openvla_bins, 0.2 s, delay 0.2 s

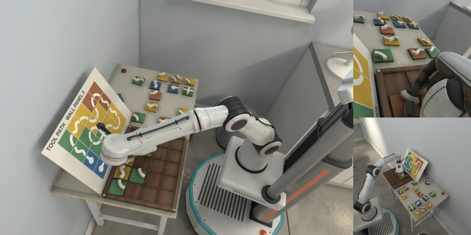R -181 124 1058, -28 40 87, 75 -48 46, 7, tips 25 47 154, 25 85 156, 9 64 89, -15 61 79, -31 60 72. Base. Camera 930, 11 -63 -77

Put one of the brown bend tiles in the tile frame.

130 117 123 128 127 125 15 128 130 128 128 128 128 128 127 132 128 125 131 128 126 130 128 128 128
